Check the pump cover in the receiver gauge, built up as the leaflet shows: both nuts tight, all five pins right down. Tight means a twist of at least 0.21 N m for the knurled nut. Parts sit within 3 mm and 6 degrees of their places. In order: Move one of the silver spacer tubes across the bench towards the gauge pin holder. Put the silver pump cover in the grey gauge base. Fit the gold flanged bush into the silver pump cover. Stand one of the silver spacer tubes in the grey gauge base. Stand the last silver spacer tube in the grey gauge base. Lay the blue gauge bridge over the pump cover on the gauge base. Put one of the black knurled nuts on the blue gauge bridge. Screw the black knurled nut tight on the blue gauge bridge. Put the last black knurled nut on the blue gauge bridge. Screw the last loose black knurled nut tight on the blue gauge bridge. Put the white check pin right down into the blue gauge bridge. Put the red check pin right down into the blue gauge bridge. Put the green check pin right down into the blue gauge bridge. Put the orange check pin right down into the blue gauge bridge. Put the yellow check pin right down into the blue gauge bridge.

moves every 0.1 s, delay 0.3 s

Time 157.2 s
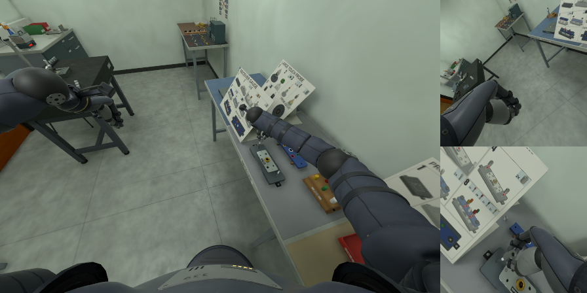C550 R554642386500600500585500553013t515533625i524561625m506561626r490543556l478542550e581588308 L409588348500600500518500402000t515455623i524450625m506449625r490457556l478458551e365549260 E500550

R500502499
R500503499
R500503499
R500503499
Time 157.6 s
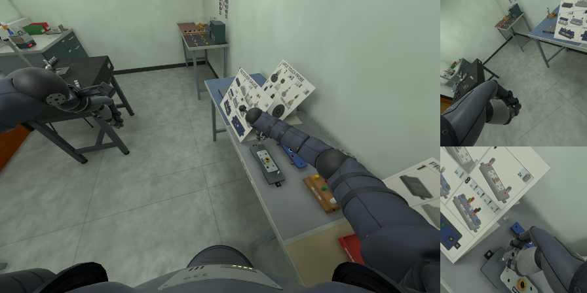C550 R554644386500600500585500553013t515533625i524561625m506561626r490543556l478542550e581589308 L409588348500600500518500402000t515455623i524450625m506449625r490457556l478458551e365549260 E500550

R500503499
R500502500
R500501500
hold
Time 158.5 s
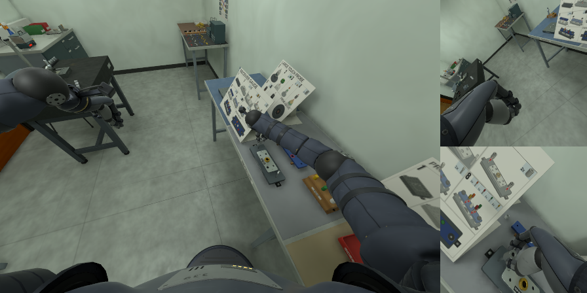C550 R554646386500600500585500553013t515533625i524561625m506561626r490543556l478542550e580590307 L409588348500600500518500402000t515455623i524450625m506449625r490457556l478458551e364549260 E500550

R500521500
R501515500
R501508500
hold
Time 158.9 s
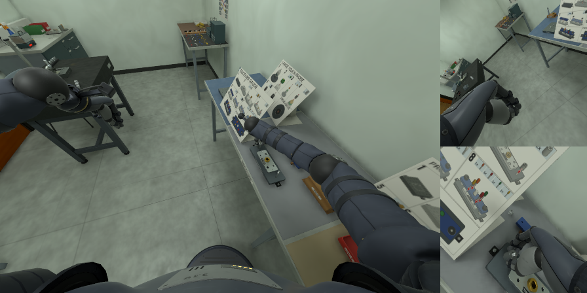C550 R554656386500600500585500553013t514533625i524561625m506561626r490543556l478542550e578593307 L409588348500600500518500402000t515455623i524450625m506449625r490457556l478458551e365549260 E500550

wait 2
Rt500509498i499495499m500496499
Rt500501500i500501500m500500501
Rt500499500i500502500m500502500
Rt500498500i500503500m500503500
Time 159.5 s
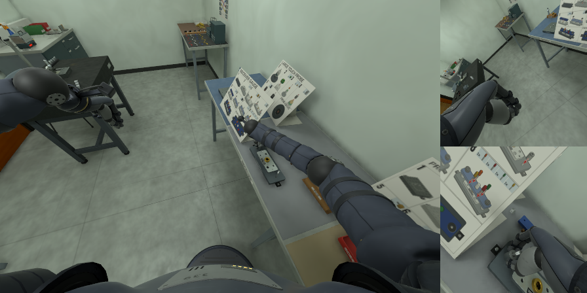C550 R554659387500600500585500553014t514532625i524561625m506561625r490543556l478542550e576595306 L409588348501600500518500402000t515455623i524450625m506449625r490457556l478458551e365549260 E500550

Rt500497499i500504500m500504499
R500501500t500493499i500506500m500506500r500499502l500499501
Rr500500504l501498505
Rt501497500r500499505l500498504
Rr500497505l501498506
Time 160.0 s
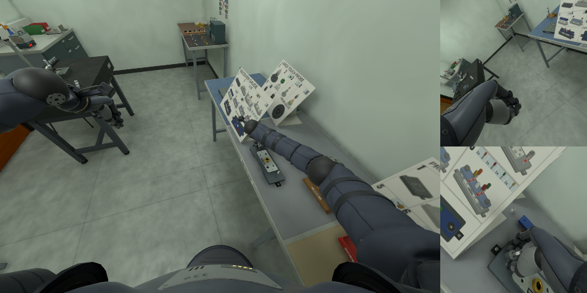C550 R554659386500600500585500553020t514530625i524564625m506564626r490543556l478542550e576595306 L409588348500600500518500402000t515455623i524450625m506449625r490457556l478458551e365549260 E500550

Rr500497504
R500490500m501500499r500498503l501500504
R501474499r500500502l500500502e511489503
R502460498500498500500t500498500i500502500m500501500r500500502e517484504
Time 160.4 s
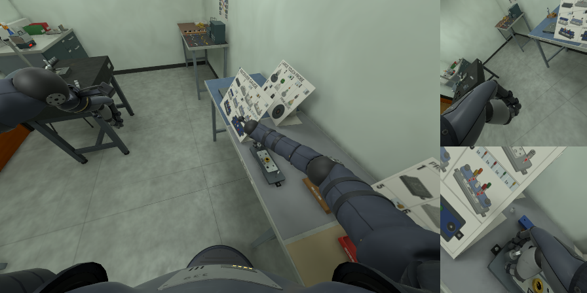C550 R554659386500600500585500553029t515525624i524569625m506569626r490540562l478539556e576595306 L409588348500600500518500402000t515455623i524450625m506449625r490457556l478458551e365549260 E500550

R502451497500495500500l500500501e521482502
R508451492500492500500t500496500i500504500m500504500r500501501e529483497
R519455485499489500500e541483489
R529465476499488500500t500496500i500504500m500505500
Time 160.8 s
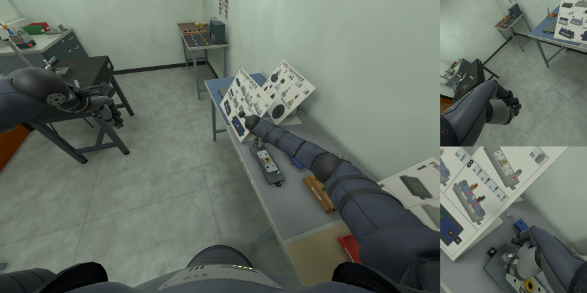C550 R554650386500600500584500554030t515525624i524569625m506569625r490540565l478539559e580591307 L409588348501600500518500402000t515455623i524450625m506449625r490457556l478458551e365549259 E500550

R534473470500489501500t500497500
R536481466499490501500t500496500i500504500m500504500
R537484465499492500500
R537488464499493500500t500497500i500503500m500503500
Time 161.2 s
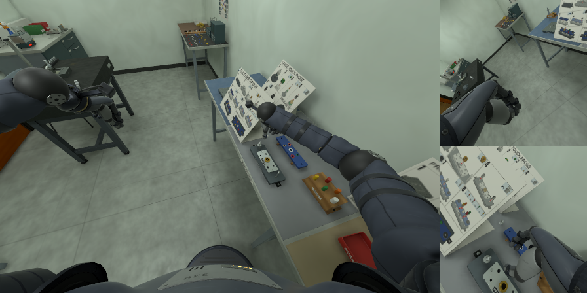C550 R563629378501600500574499567039t515520624i524574625m506574625r490540566l478539560e602583299 L409588348501600500518500402000t515455623i524450625m506449625r490457556l478458551e365549259 E500550

R538490463500493500500
R539492463500493500500t500497500i500502500m500502500
R540493463499494500500e535475452
R540495464499495501500t500497500i500502500m500502500
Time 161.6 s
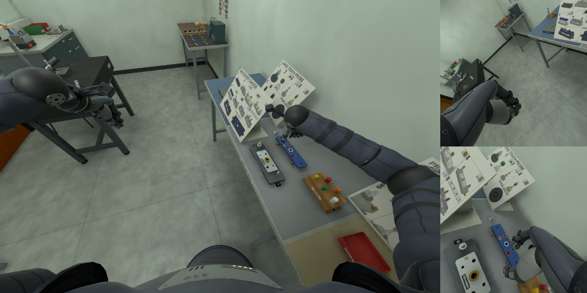C550 R579623363500600500565500576046t515516624i524578625m506578625r490540566l478539560e621578283 L409588348501600500518500402000t515455623i524450625m506449625r490457556l478458551e365549260 E500550

R540497464499495501500
R539498464500495500500t500498500i500502500m500502500
R539498465500495500500
R539499465500494500500t500497500i500503500m500503500
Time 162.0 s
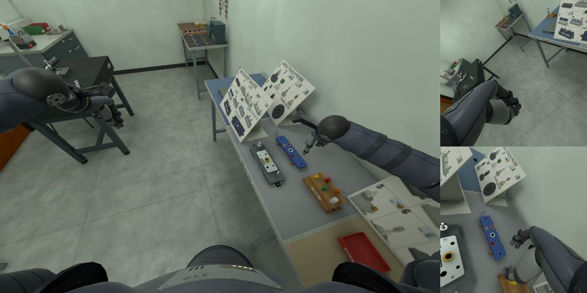C550 R596621348500600500559500581051t515514624i524579625m506580625r490540566l478539560e634568261 L409588348501600500518500402000t515455623i524450625m506449625r490457556l478458551e364549260 E500550

R538500464499494500500
R538501463499494500500t501497500i500503500m500503500
R538501463500493500500
R538500463500493501500t500497500i500503500m500503500e491463458
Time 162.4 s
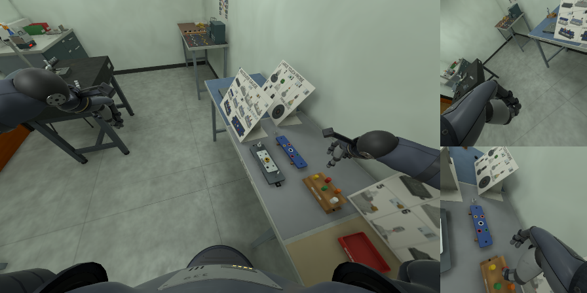C550 R613620333500600500551500586056t514511624i524582625m506582625r490540566l478539560e639551239 L409588348501600500518500402000t515455623i524450625m506449625r490457556l478458551e364549260 E500550

R539499463500493501500t500498500
R539499465500494500500t500497500i500503500m500503500
R536501467500494500500
R530501473500495500500
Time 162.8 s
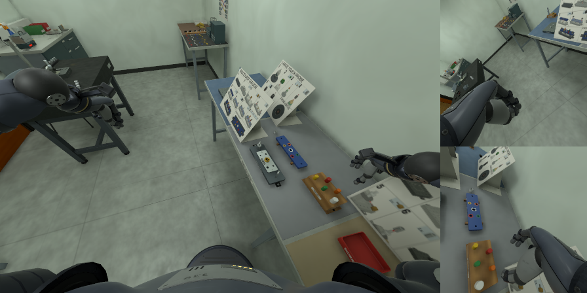C550 R627620319500600500544500590061t515509624i524584625m506585625r490540566l478539560e637538226 L409588348501600500518500402000t515455623i524450625m506449625r490457556l478458551e364549260 E500550

R522500480500496500500
R514499488
hold
hold
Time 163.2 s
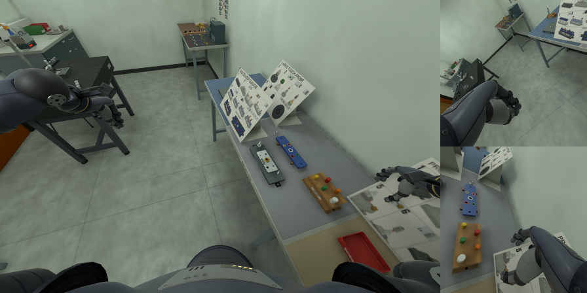C550 R642621305500600500536500593066t515506624i524587625m506587625r490540566l478539560e632526217 L409588349500600500518500402000t515455623i524450625m506449625r490457556l478458551e364549260 E500550

R500500500
hold
hold
B500500495
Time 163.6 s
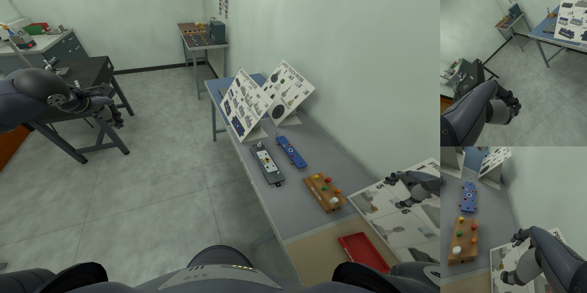C550 R646620302500600500534500594066t515506624i524587625m506588625r490540566l478539560e630522217 L409588348500600500518500402000t515455623i524450625m506449625r490457556l478458551e364549260 E500550

B500500484
B500500472
R501500499 L502500500 B500500471
B499500483
R500500500 L500500500 B494500495
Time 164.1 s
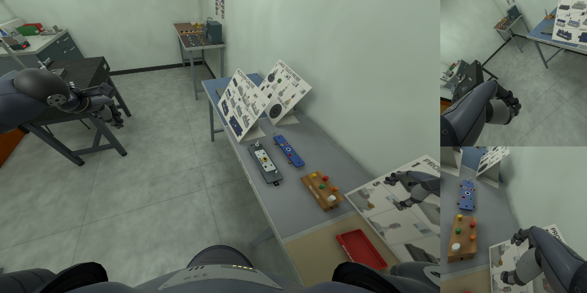C550 R646620302500600500534500594066t515506624i524587625m506588625r490540566l478539560e631522217 L409588348501600501518500402000t515455623i524450625m506449625r490457556l478458551e365549260 E500550

L497500499 B482500501
B468500501
R499498495 L499497494 B456500500
B447500500
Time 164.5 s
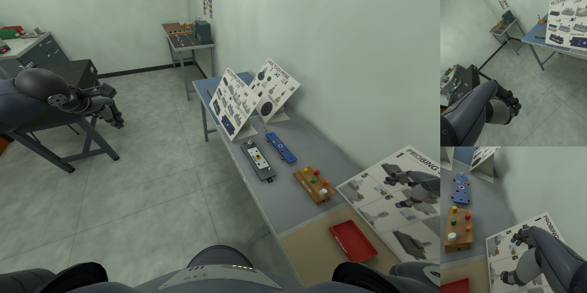C550 R646621301500600500534501594066t515506624i524587625m506588625r490540566l478539560e630522216 L409588348500600500518500402000t515455623i524450625m506449625r490457556l478458551e364549260 E500550

B440500500
B437500499
B438500499
B442500499
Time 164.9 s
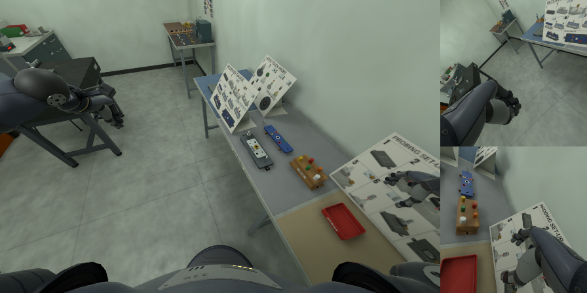C550 R646620302500600500534500594066t515506624i524587625m506588625r490540566l478539560e630522217 L409588349500600500518500402000t515455623i524450625m506449625r490457556l478458551e364549260 E500550

B450500499
B460500499
B472500500
B486500500
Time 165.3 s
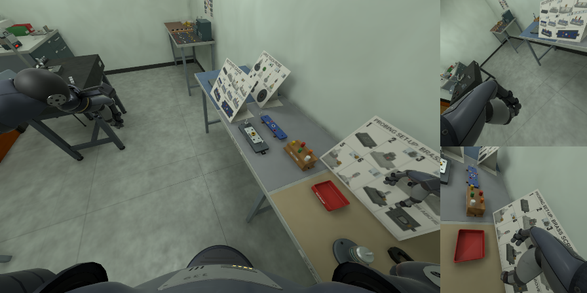C550 R646620302500600500534500594066t515506624i524587625m506588625r490540566l478539560e630522220 L409588349501600501518501402000t515455623i524450625m506449625r490457556l478458551e365549263 E500550

B497500495
B501500482
R501501502 B500500465
L502499499 B500500450
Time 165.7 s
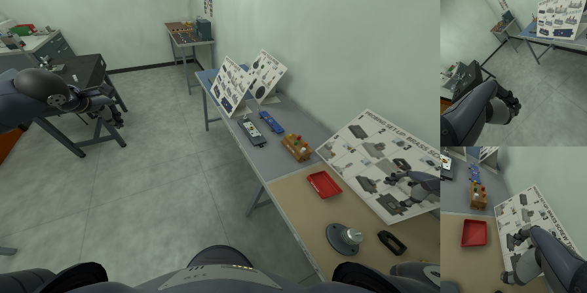C550 R646620302500600500534500594066t515506624i524587625m506588625r490540566l478539560e630522218 L409588349500600501518501402000t515455623i524450625m506449625r490457556l478458551e364550261 E500550

L503497497 B500500439
R502500497 L503498499 B500500433
B500500430
B500500432
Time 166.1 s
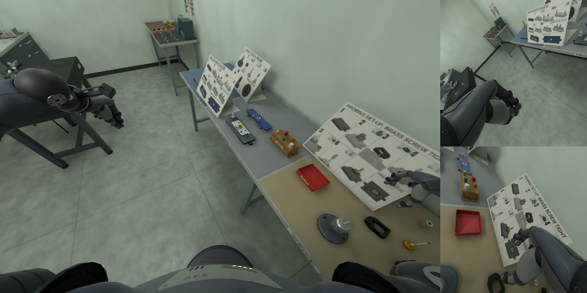C550 R646620302500600500534500594066t515506624i524587625m506588625r490540566l478539560e630522217 L409588349501600501518500402000t515455623i524450625m506449625r490457556l478458551e365549260 E500550

R499500500 B500500438
B500500449
L500499498 B500500463
R499499501 L499500499 B500500479
